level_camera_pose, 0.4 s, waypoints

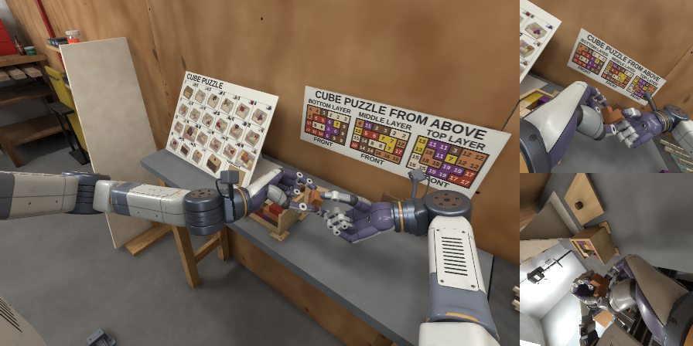R 127 372 404, -94 -29 16, -24 93 27, 22, tips 15 21 124, 15 72 125, 7 44 65, -10 42 58, -22 41 53. L 105 365 418, 94 30 -15, -22 21 -95, 24, tips 15 -20 125, 16 -74 125, 6 -44 74, -10 -40 66, -21 -39 60. Camera 516, 0 59 81, 100 0 0
R532593351406471516476593527022t500500500i500500500m500500500r500500500l500500500 L526591354594530485478521405024t500500500i500500500m500500500r500500500l500500500

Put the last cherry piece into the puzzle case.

R532593351406471516476593527007t500507499i501494499r500499501 L526591354594530485478521405007t500493499i500508499m500500497r500500497l500500497
